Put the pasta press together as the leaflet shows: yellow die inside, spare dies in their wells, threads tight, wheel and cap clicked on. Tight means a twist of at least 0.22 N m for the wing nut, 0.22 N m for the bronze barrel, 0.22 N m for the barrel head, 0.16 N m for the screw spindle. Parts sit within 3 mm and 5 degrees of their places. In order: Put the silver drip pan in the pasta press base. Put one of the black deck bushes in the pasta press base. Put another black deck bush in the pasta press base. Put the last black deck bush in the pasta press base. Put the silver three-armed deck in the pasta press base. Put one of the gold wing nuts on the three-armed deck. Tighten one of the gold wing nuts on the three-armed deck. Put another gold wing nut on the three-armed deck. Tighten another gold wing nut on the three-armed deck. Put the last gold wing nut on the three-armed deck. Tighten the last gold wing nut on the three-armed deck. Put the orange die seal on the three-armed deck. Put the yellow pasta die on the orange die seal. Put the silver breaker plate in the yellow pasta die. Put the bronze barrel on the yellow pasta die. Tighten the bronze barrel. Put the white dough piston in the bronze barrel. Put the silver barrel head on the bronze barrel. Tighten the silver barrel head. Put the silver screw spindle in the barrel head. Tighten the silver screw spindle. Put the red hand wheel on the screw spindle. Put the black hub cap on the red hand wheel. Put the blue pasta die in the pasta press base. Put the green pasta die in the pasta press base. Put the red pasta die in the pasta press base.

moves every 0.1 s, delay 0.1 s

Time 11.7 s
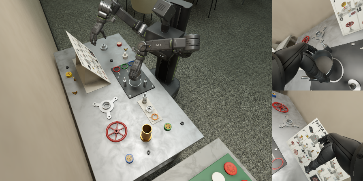C554 R438660473501600499436500423081t513490603i518589604m503589605r489590602l476588586e454644562 L496705438496600500552502585081t513512602i518411604m504411605r490415602l477415587e581640437

L503510500501500512500t497496500i499504501
L503512500501500514500e511505492
L504514501501500515500e511507491
L503516502501500515500e509509490
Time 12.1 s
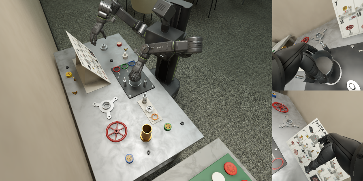C554 R438660473501600499436500423081t513490603i518589604m503589605r489590602l476588586e454644562 L496708438482598501551509586081t512512601i518413605m504412605r490415603l477415587e584641435

L503519503501500513500t499495501m500504500r501504501
L502520503501500510500
L502520502500500506500
L502519501
